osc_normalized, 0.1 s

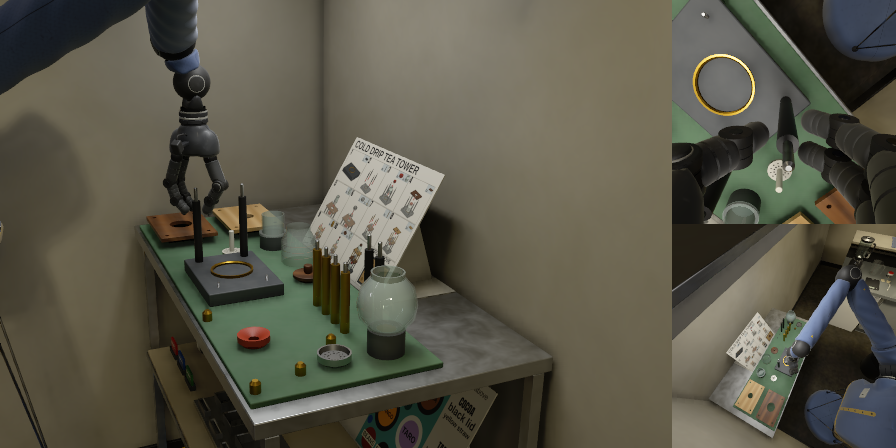R 589 11 174, 0 -1 -100, -81 59 0, 26, tips 0 -25 177, 15 24 178, -15 24 178. Base. Camera 482 -1605 643, 24 92 -31, 97 -25 1

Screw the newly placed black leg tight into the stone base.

[0.000, 0.003, -0.002, 0.000, 0.002, 0.288, 0.66, 0.000, 0.000, 0.000, 0.000, 0.000, 0.000, 0.000, 0.000, 0.000, 0.000, 0.000, 0.000]
